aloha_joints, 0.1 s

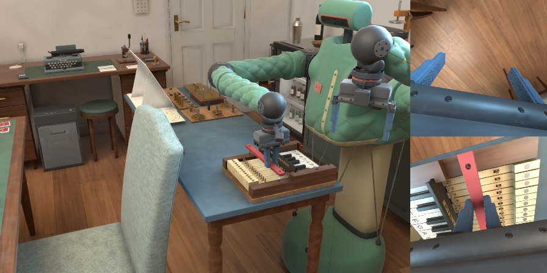R joints 93 -9 -87 81 -86 93 1, 628 389 915, -3 0 -100, 100 0 -3, 19. L joints 148 82 -121 91 97 -116 49, 597 752 1165, 0 0 -100, -64 77 0, 110. Torso joints 522. Camera 1269 1499 1557, -31 -86 -39, -94 35 -2
[2.591, 1.432, -2.110, 1.589, 1.701, -2.029, 0.847, 1.00, 1.625, -0.163, -1.516, 1.421, -1.502, 1.615, 0.014, 0.17, 0.522]

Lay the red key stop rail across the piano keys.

[2.591, 1.431, -2.110, 1.589, 1.701, -2.029, 0.847, 1.00, 1.622, -0.166, -1.519, 1.418, -1.504, 1.613, 0.013, 0.00, 0.522]
